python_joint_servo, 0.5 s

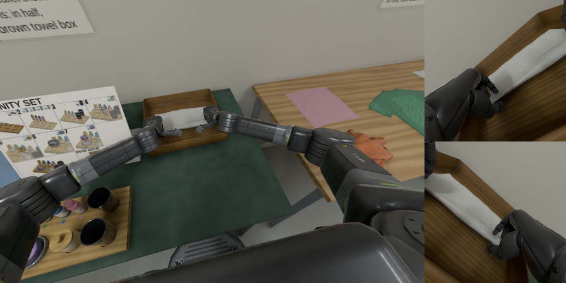R joints 56 32 -77 85 11 -44 65, 611 -109 29, 33 7 -94, 92 20 34, 11, tips 15 29 124, 15 65 125, 7 43 74, -10 40 65, -22 39 60. L joints 56 30 -79 89 5 -59 78, 597 109 27, 34 0 -94, -94 1 -34, 10, tips 15 -29 124, 15 -65 125, 6 -44 74, -10 -40 66, -21 -39 59. Torso joints 331. Base. Head -12 52. Camera 74 -16 595, 59 -13 -80, -21 -98 0
right.servo_j([0.978, 0.562, -1.337, 1.488, 0.193, -0.765, 1.134])
right.gripper.move(0.011)
right.move_thumb(0.015, 0.029, 0.124)
right.move_index(0.015, 0.065, 0.125)
right.move_middle(0.007, 0.043, 0.074)
right.move_ring(-0.010, 0.040, 0.065)
right.move_little(-0.022, 0.039, 0.060)
left.servo_j([0.979, 0.521, -1.379, 1.547, 0.082, -1.025, 1.360])
left.gripper.move(0.010)
left.move_thumb(0.015, -0.029, 0.124)
left.move_index(0.015, -0.065, 0.125)
left.move_middle(0.006, -0.044, 0.074)
left.move_ring(-0.010, -0.040, 0.066)
left.move_little(-0.021, -0.039, 0.059)
torso.move(0.331)
base.move(0.000, 0.000, 0.000)
head.move(-0.209, 0.909)

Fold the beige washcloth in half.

right.servo_j([1.043, 0.620, -1.349, 1.633, 0.259, -0.868, 1.133])
right.move_thumb(0.015, 0.027, 0.124)
right.move_middle(0.007, 0.043, 0.075)
right.move_ring(-0.010, 0.040, 0.066)
right.move_little(-0.021, 0.039, 0.060)
left.servo_j([1.016, 0.568, -1.351, 1.687, 0.141, -1.129, 1.321])
left.gripper.move(0.011)
left.move_thumb(0.015, -0.028, 0.125)
torso.move(0.330)
